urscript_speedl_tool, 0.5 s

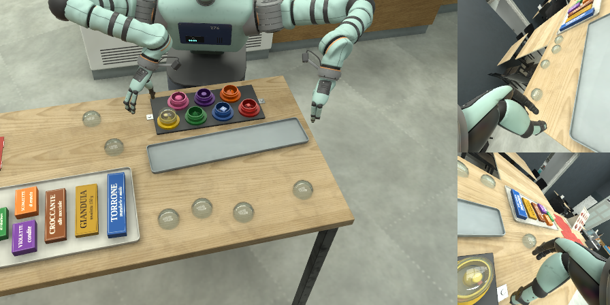R -235 938 1001, 1 100 0, -65 0 -76, 72, tips 13 -3 104, 18 82 105, 4 81 106. L 280 890 915, 0 100 0, 27 0 96, 8, tips 13 -25 105, 13 -54 106, 5 -37 62. Base. Camera 1822, 3 76 65, 100 -3 0

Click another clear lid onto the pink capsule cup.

speedl(in_tool([-0.172, 0.144, 0.006, 0.00, 0.00, 0.00]), a=5) # right
rq_move(26) # right
set_thumb([0.000, 0.000, 0.000]) # right
set_index([0.000, 0.000, 0.000]) # right
set_middle([0.000, 0.000, 0.000]) # right
speedl(in_tool([0.001, 0.000, 0.000, 0.00, 0.00, 0.00]), a=5) # left
rq_move(228) # left
set_thumb([0.000, 0.000, 0.000]) # left
set_index([0.000, 0.000, 0.000]) # left
set_middle([0.000, 0.000, 0.000]) # left
set_base([0.000, 0.000, 0.000])
